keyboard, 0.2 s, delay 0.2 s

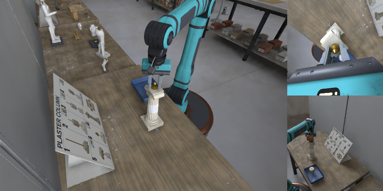R 56 458 559, 0 100 0, -100 0 6, 29. Camera 717, 1 68 73, 100 -2 0

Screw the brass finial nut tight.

> a1 q5 z13
